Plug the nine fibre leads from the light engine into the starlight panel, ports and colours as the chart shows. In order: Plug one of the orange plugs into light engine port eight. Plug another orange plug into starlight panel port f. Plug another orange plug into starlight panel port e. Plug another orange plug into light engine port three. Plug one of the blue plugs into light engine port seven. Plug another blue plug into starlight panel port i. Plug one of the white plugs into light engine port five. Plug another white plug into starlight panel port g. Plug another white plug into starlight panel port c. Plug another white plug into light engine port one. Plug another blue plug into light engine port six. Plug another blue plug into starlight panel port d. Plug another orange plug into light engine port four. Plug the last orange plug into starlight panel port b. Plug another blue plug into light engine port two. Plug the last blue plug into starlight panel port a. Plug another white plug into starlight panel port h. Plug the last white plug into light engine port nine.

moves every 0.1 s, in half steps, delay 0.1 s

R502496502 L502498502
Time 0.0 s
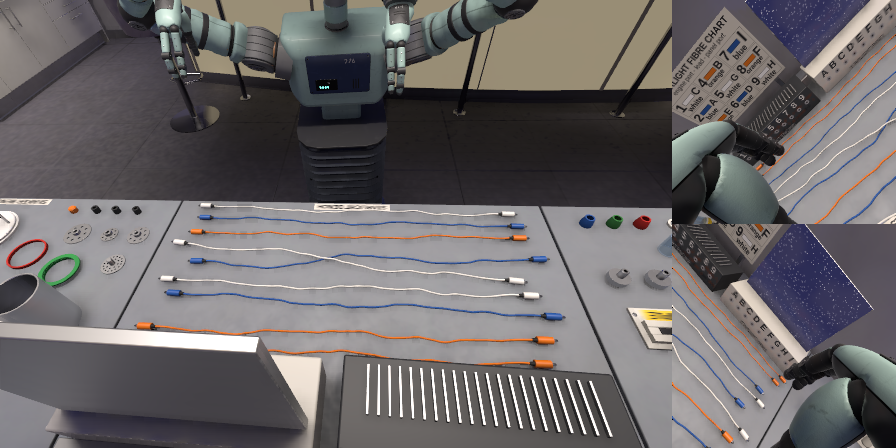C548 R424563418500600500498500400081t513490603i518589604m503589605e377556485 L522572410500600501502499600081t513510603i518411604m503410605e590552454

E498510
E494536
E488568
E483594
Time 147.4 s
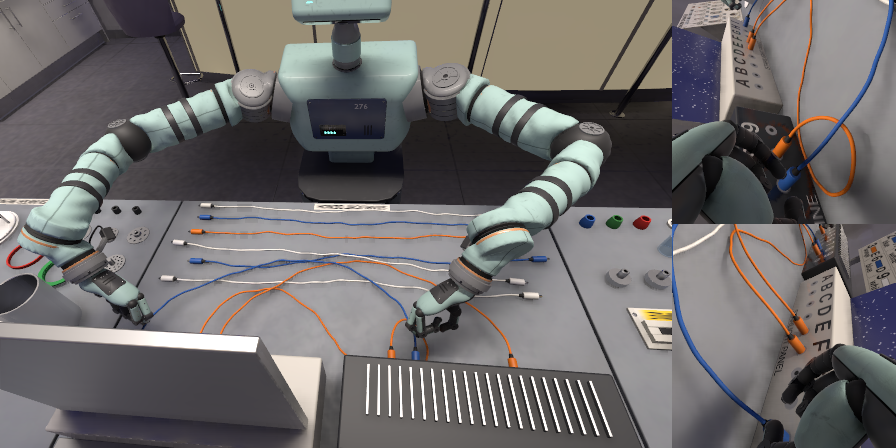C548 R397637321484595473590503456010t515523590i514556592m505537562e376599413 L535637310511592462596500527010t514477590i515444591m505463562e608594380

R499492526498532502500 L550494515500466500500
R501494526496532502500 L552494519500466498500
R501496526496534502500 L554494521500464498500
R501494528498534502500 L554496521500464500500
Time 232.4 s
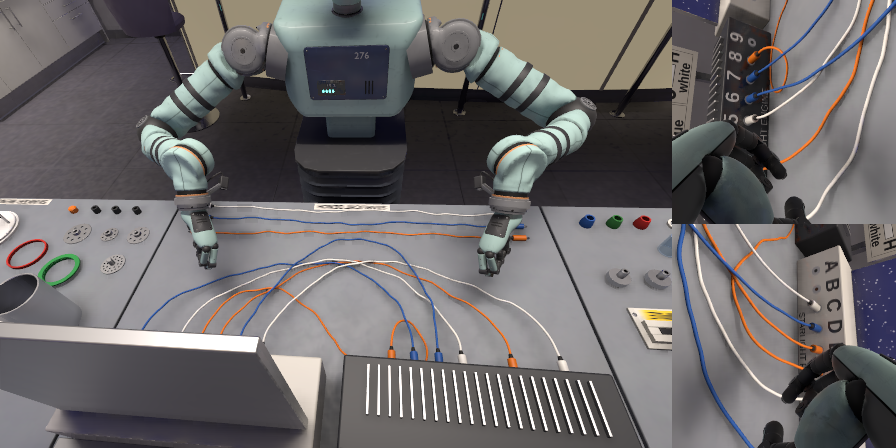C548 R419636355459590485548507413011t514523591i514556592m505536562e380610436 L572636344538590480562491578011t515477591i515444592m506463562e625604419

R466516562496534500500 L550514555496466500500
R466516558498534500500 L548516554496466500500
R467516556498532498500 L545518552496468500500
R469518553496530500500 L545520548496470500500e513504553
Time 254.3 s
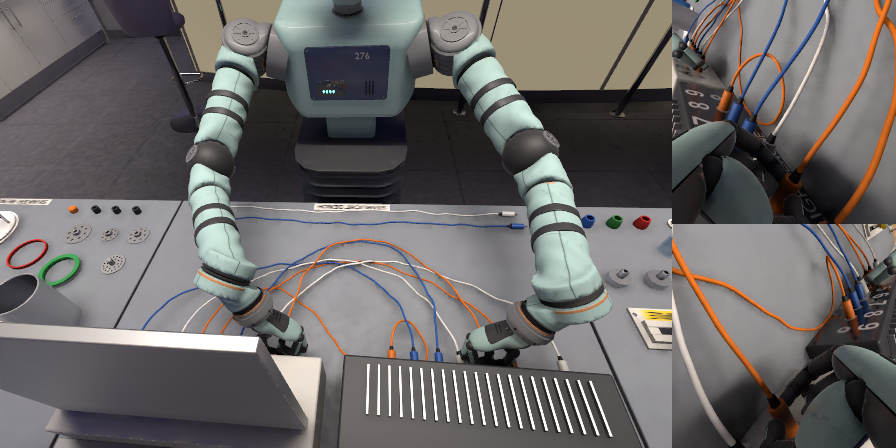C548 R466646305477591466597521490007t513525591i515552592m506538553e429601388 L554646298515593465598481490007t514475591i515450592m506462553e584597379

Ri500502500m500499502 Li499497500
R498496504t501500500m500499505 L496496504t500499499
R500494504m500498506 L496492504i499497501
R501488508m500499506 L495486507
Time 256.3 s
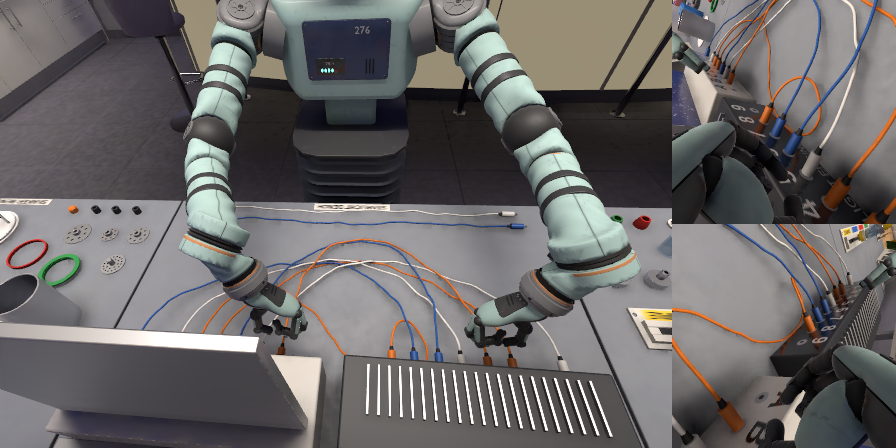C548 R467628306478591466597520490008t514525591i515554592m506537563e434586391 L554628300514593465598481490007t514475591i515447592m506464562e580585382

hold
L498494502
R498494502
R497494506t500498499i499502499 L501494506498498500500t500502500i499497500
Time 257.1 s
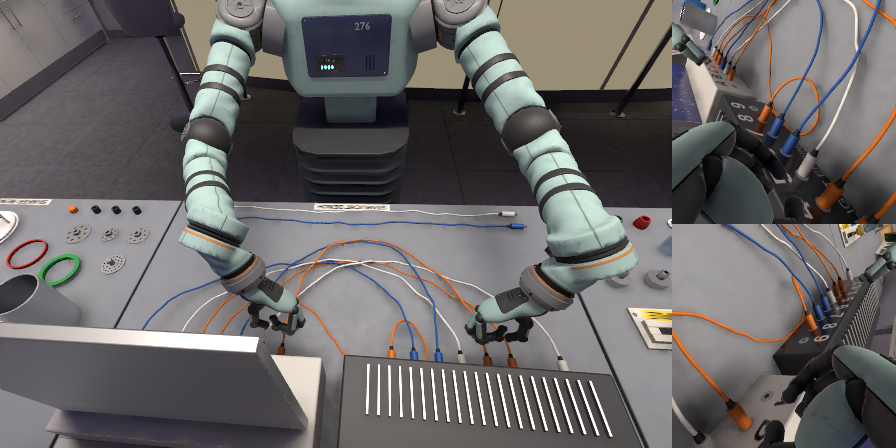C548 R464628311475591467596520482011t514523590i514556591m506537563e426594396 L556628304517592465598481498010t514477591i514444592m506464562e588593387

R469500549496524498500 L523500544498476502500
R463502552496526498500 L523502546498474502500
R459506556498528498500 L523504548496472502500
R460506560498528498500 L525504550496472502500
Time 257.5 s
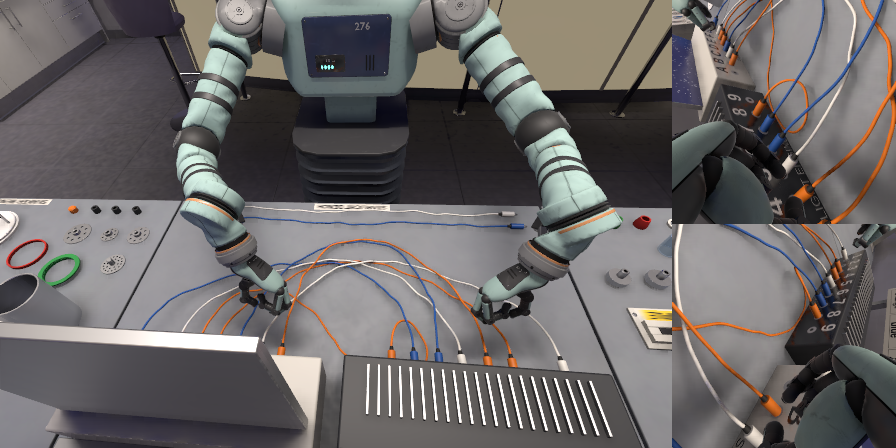C548 R457629322470590469591518463011t514523590i514556591m506537563e414603406 L561629314523591467597482518011t514477591i514444592m506464562e600599398

R458506563496530498500 L527506554496470502500
R456506563496534498500 L530506555496468502500
R454508567496534498500 L532508559496466502500
R453512571496534498500e471532567 L534508561496466502500
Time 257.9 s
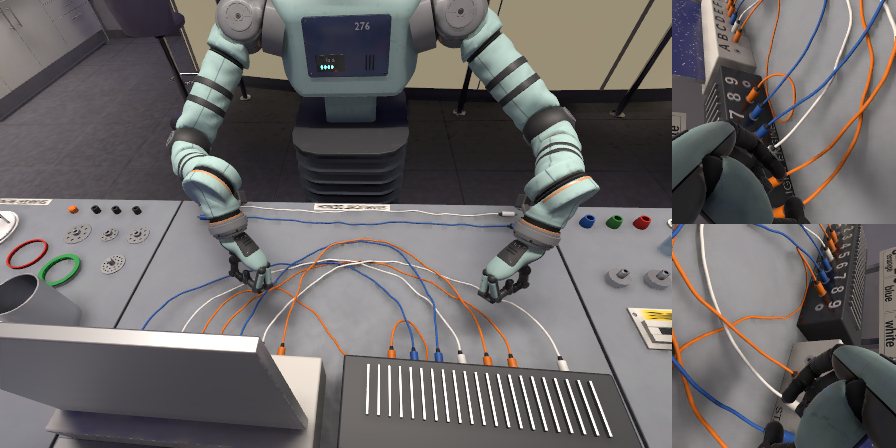C548 R447631335464590474580515442011t514523590i514556591m506537563e404610419 L567631325529591470590485541011t514477591i514444592m506464562e610604411

R451512573498536498500 L534510563496466502500
R451514575498536498500 L535512565494464501500e525520566
R449514575496536498500 L535514567496464500500
R447512574496536498500 L537514565496464502500
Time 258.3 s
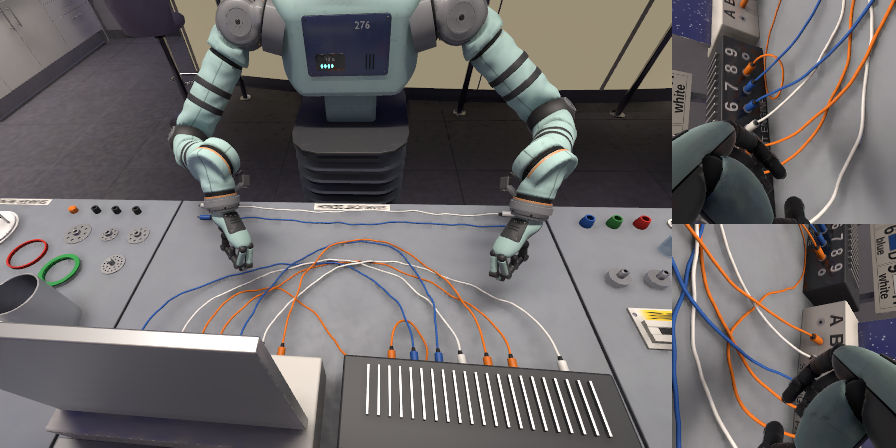C548 R436634352460590481561511422011t514523590i514556591m506537563e398616436 L575634340535590475575488565011t514477591i514444592m506464562e617607426

R449512571496536498500 L537512565496466502500
R451514571496536498500 L536512563496466500500e509520567
R453518571496534500500 L536516561496466500500
R453520569498534500500 L536516561496466500500
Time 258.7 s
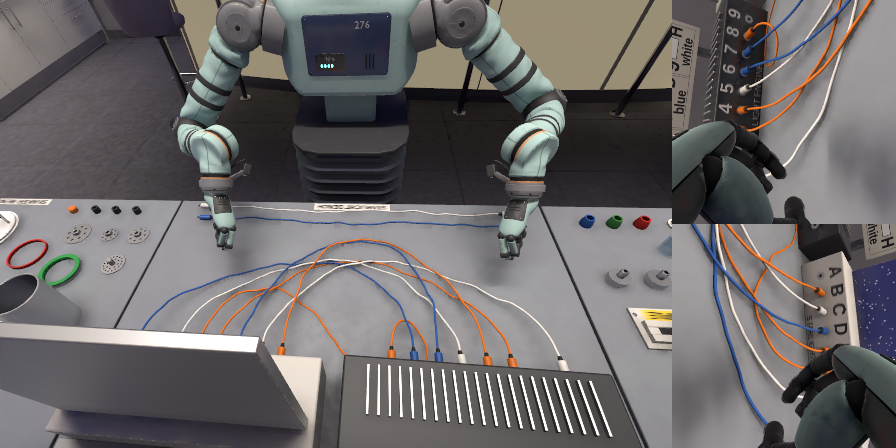C548 R425638368458590488538506408011t514523590i514556591m506537563e395620454 L584638354539590482555492583011t514477591i514444592m506464562e619611442

R452520567498532500500 L534518559496468500500
R454522563496530500500 L532520555496470500500
R458520561496530498500 L529520551496472500500
R460518560498528498500 L529518549498472500500
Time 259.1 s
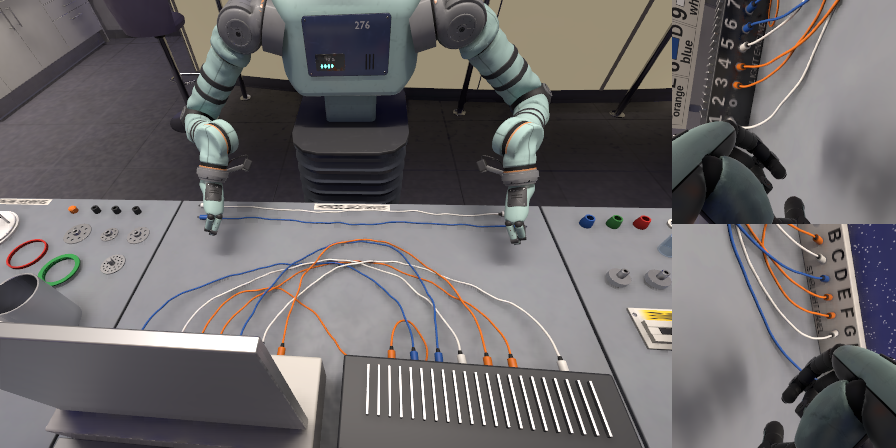C548 R415642383457590496515503401011t514523590i514556591m506537563e395621471 L591642367542590489534496594011t514477591i514444592m506464562e618614457

R461518556498526500500 L527518548498474500500
R465516550498522500500 L525516544496478500500
R468516545498520500500 L522514538498480500500
R472514539498518500500 L520512534498482500500
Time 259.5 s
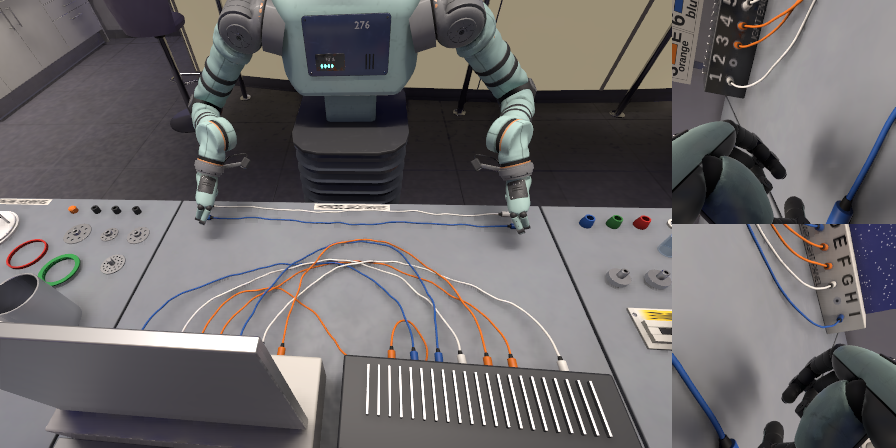C548 R407647395458591502497500400011t514523590i514556591m506537563e396619485 L597646377542590494516499599011t514477591i514444592m506464562e614616469

R482508524500512500500 L512506521498488500500
hold
L500498500
hold
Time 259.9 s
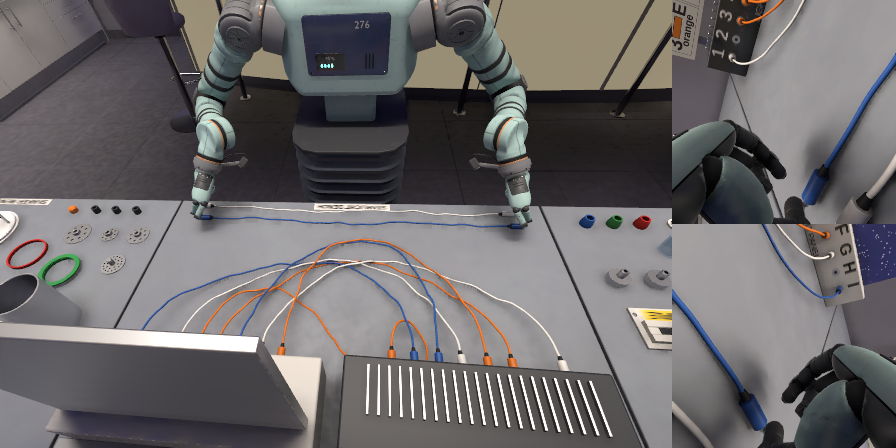C548 R404648399458591504489500401011t514523590i514556591m506537563e397619488 L599648381542591496509500600011t514477591i514444592m506464562e613616472

hold
hold
L500498500
R502498498
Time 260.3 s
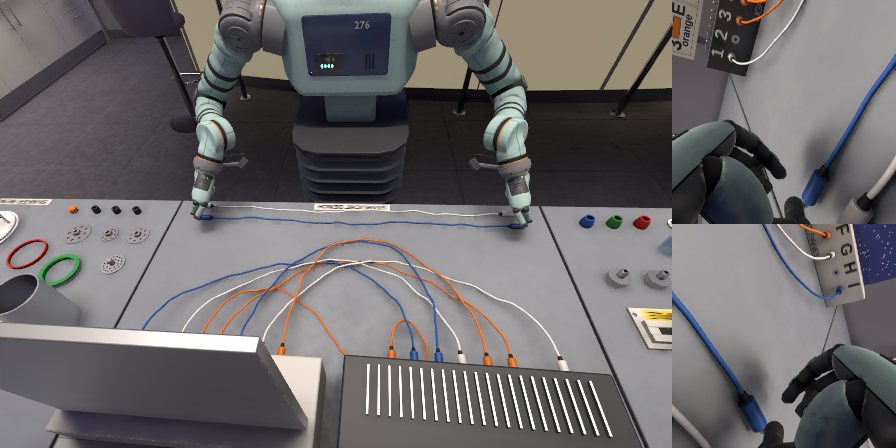C548 R404648399458591504490500401011t514523590i514556591m506537563e397619488 L599648381542590497509500600011t514477591i514444592m506464562e613616472

L502498498
R500498500
L500498500
hold
R500500500 L498500500
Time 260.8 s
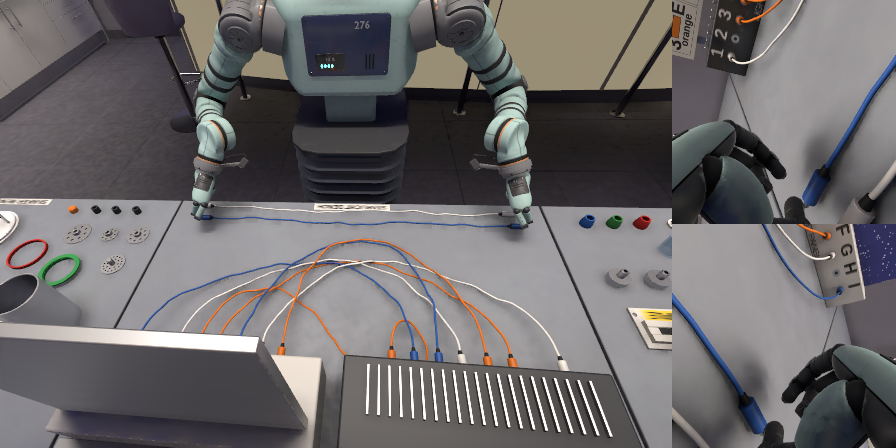C548 R404648399458591504490500401011t514523590i514556591m506537563e397619488 L599648381542590497509500600011t514477591i514444592m506464562e613616472

R500502498498500500500 L496504496500502500500
R502506496 L495510492
R501510494 L495514492
R501514494 L497514494
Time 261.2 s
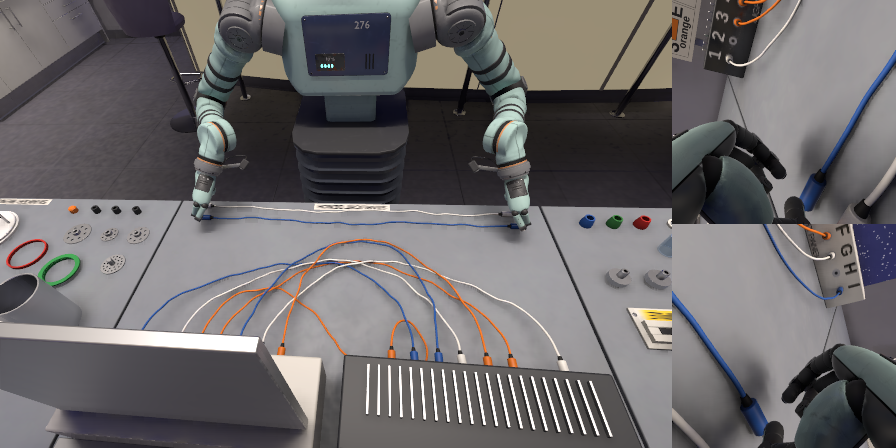C548 R404650398458591504490499401011t514523590i514556591m506537563e398619487 L599650380543590496510500600011t514477591i514444592m506464562e612617471

R502516498 L498516498
R500514500500498500500 L500514498500502500500
R500508498500496500500 L499508492500508500500
R500504498500496500500 L499504490500510500500
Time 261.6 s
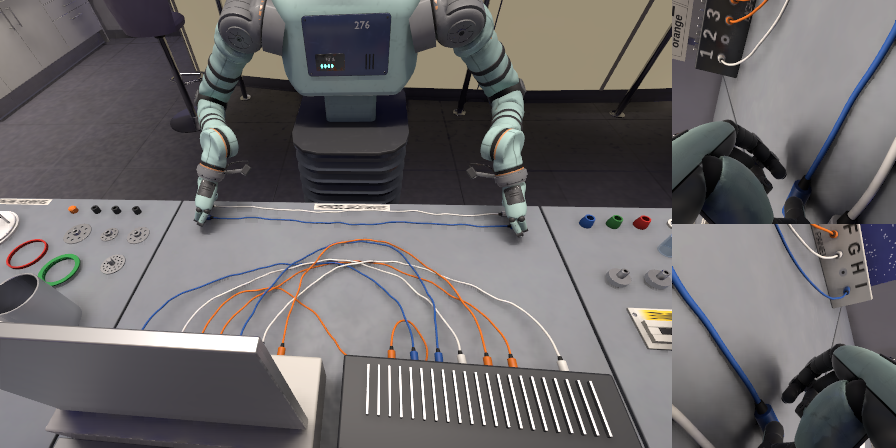C548 R404654397458591503491499400011t514523590i514556591m506537563e398619487 L598654379543590496511500599011t514477591i514444592m506464562e612617471

R500506500 L500508496
R500506502 L500508500
hold
R500500500
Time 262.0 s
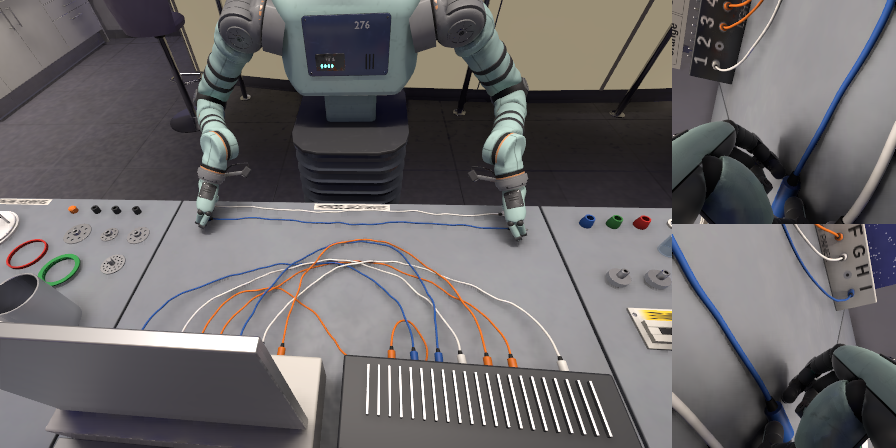C548 R404655397458591503492499400011t514523591i514556591m506537563e398619488 L598656377542590494515500599011t514477591i514444592m506464562e613617471

hold
hold
Li500501500
hold
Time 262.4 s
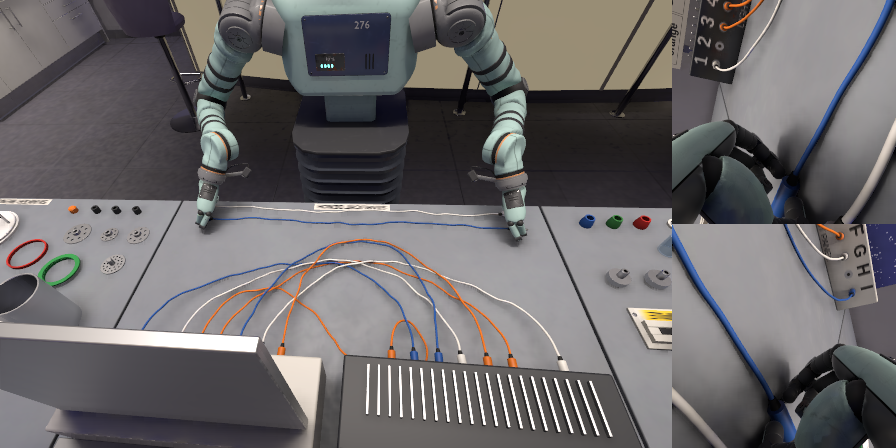C548 R404655397458591503492499400011t514523591i514556591m506537563e398619488 L598656378542590494515500599011t514477591i514444592m506464562e613617471

hold
hold
R498498500
R496498500 L502500500
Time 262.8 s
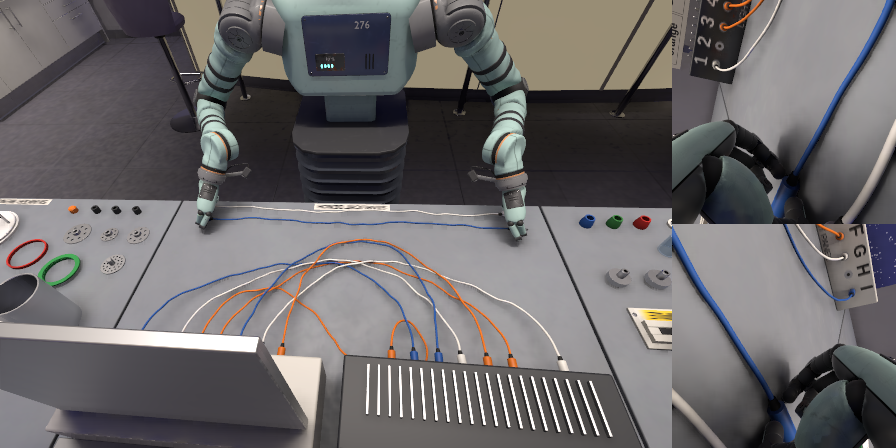C548 R404655397458591503492499400011t514523591i514556591m506537563e398619488 L598656378542590494515500599011t514477591i514444592m506464562e613617471

R496500500
L502498500
hold
hold
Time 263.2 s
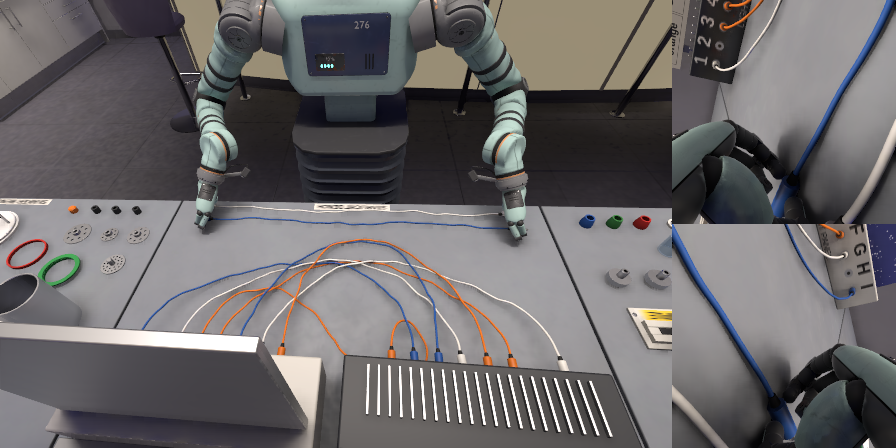C548 R404656397458591503492499400011t514523590i514556591m506537563e397619488 L598656378542590494515500599010t514477591i514445591m506464562e613617471

Li500499500
hold
Rt500502500i500499500 Lt500499500i500501500
Rt501505500i501496500 Lt500495500i500505500
hold
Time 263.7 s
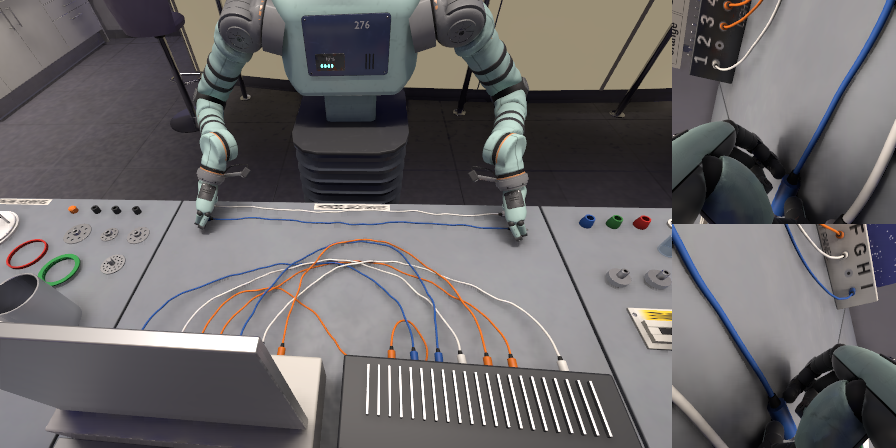C548 R404656397458591503492499400009t514524590i515555591m506537563e397619488 L598656378542590494515500599009t514476591i515445591m506464562e613617471

Ri500496500 L500500500i500505500
R500500500t500502500i500496500 Li500505500
Rt500499500i500496500 Lt500502500i500501500
Rt500499499i500498499m500500499 L500498500t501498498i501504498m500500499
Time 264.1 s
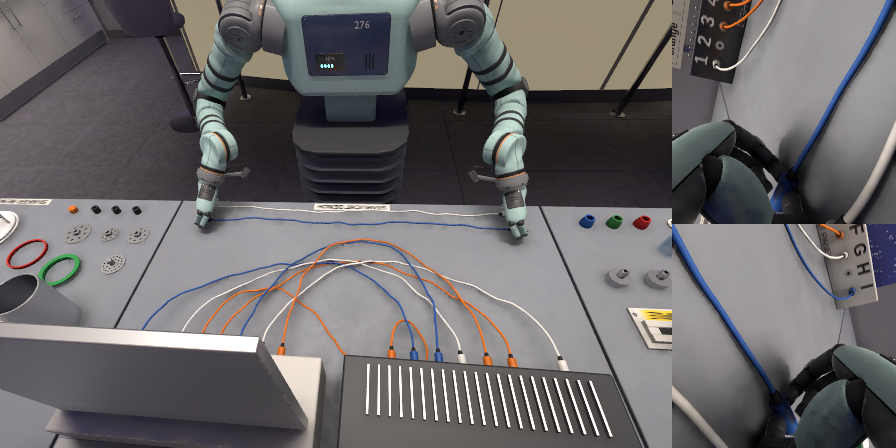C548 R404655397458591503492499400004t515527590i515551591m506537563e397619488 L598655377542590494515500599004t514473591i515449592m506464562e613617470

R500498500t501504497i501495497m500500497 Lt501493496i501507496m500500497
Rt501509495i502492495 Lt501492496i501508496
R500498502t501508497i501493497m500500497 Lt501495498i501505498m500500497
Rt500505499i500495499m500500497 L500498502t501497499i501504499m500500497
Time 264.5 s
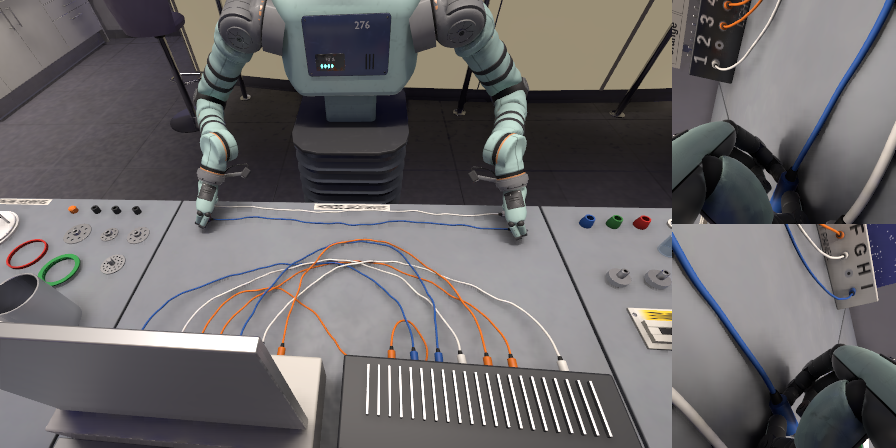C548 R404656397458591503492499400003t515528589i516549590m506537560e397619488 L598656377542590494515500599003t515472589i515451591m506464559e613617470

R500498500t500503500i500497500
R500500500m500500497 L500500500t500496499m500500497
hold
Rt501505498i501496498m500500497 Lt500495498m500500497
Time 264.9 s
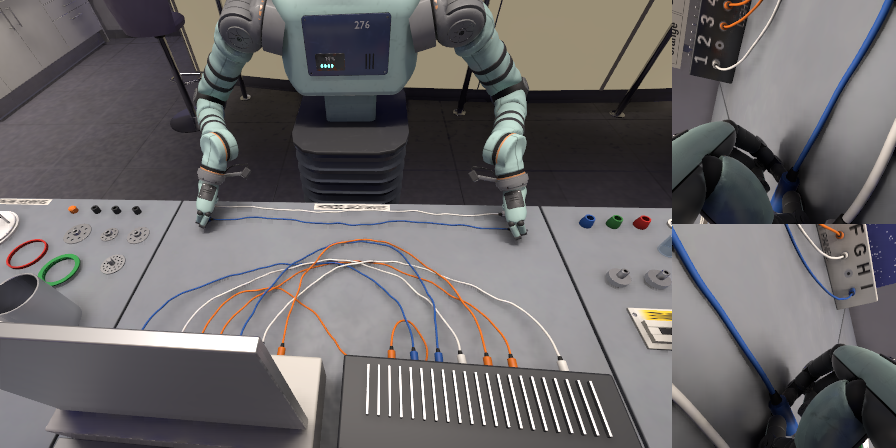C548 R404656397458591503492499400003t515527590i515550591m506537556e397619488 L599656378542590494515500599003t515473590i516451591m506464556e613617471

Rt501506498i501495498 Lt501494497i501506497
Rt501507497i501494497m500500498 Lt501493497i501507497m500499498
Rt501508496i501492496m500501498 Lt501491496i501508496
R500490500500498500500t501509496i502491496 L498490500500502500500t501490496i502509496
